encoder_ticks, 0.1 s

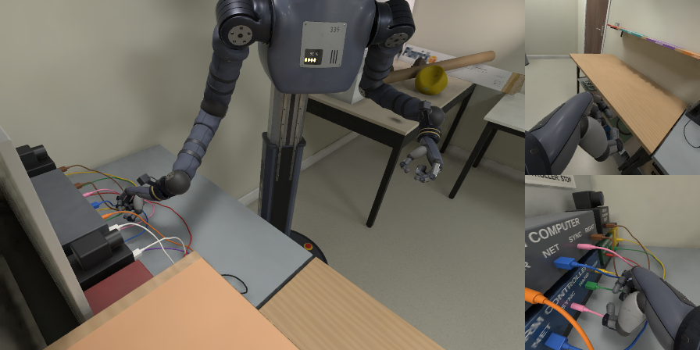R joints -28 8 26 92 -41 -72 154, 169 -596 78, 32 -59 -74, -83 -55 7, 10, tips 18 29 106, 17 65 108, 6 44 74, -10 40 66, -21 39 59. L joints -39 17 23 130 69 -51 13, 336 240 269, 19 -74 -64, -97 -25 0, 11, tips 18 -29 107, 17 -65 108, 6 -43 74, -10 -40 66, -21 -39 59. Torso joints 882. Base. Camera 952 -365 786, -78 21 -59, 22 97 6
1733,2140,2342,3096,1585,1233,3803,10,18,29,106,17,65,108,6,44,74,-10,40,66,-21,39,59,1604,2247,2308,3530,2829,1473,2200,11,18,-29,107,17,-65,108,6,-43,74,-10,-40,66,-21,-39,59,882,0,0,2048

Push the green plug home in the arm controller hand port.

1732,2133,2339,3105,1578,1228,3804,10,18,28,106,17,65,108,6,44,74,-10,40,66,-21,39,59,1604,2247,2308,3530,2829,1473,2200,11,18,-29,107,17,-66,108,6,-44,74,-10,-41,66,-21,-39,59,882,0,0,2048
